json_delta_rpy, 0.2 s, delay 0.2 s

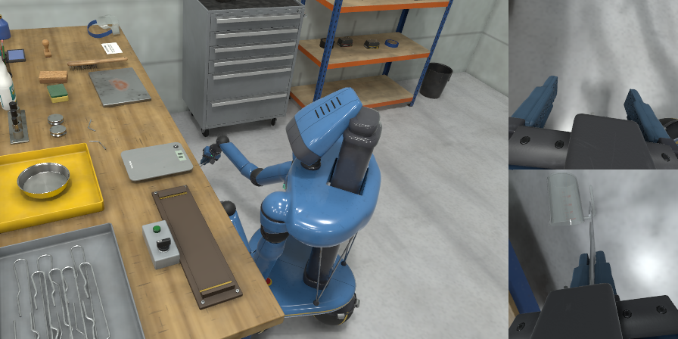R 700 -512 277, 52 -5 -86, -76 -48 -43, 9. L 432 -83 352, 41 -53 -74, -79 -61 0, 94. Camera -113 1382 1879, 20 -76 -62, -94 -34 11

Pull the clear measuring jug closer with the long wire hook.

{"right": {"position": {"x": -8.1, "y": 1.3, "z": -0.2}, "grip": 0.00}}
